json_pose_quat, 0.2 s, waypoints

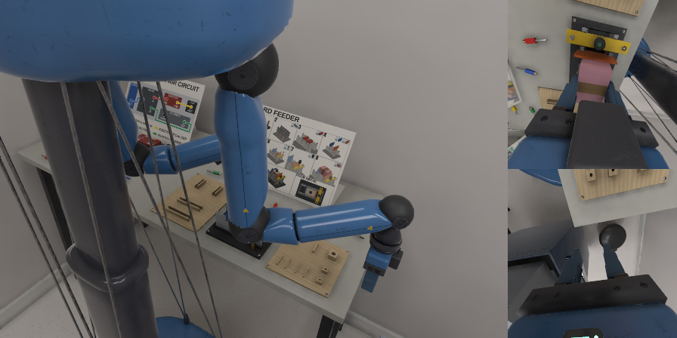R 229 -519 130, 0 0 -100, 100 0 0, 40. L 302 -103 140, 0 0 -100, -100 0 0, 50. Base. Camera -444 -525 855, 73 39 -57, 50 -86 5
{"right": {"position": [0.229, -0.519, 0.130], "rotation": [0.000, 0.708, 0.706, -0.001], "gripper": 0.040}, "left": {"position": [0.302, -0.103, 0.140], "rotation": [0.002, 0.707, -0.708, 0.001], "gripper": 0.050}, "base": [0.000, 0.000, 0.000]}

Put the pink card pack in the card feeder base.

{"right": {"rotation": [0.000, 0.708, 0.706, -0.002]}, "left": {"position": [0.302, -0.103, 0.136], "gripper": 0.040}}
